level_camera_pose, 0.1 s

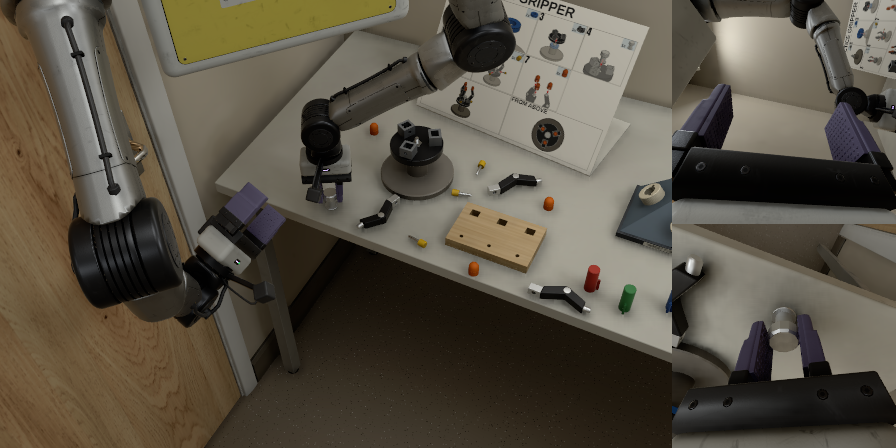R -105 1060 1061, 0 100 0, -100 0 1, 28. L -180 810 787, 69 -37 62, 11 90 42, 94. Base. Camera 1100, -6 73 68, 100 9 0
R474765515500600500400500501028 L455702447569463562511590542094 B500500500

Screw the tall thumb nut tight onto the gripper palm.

R475757516500600500400500498017
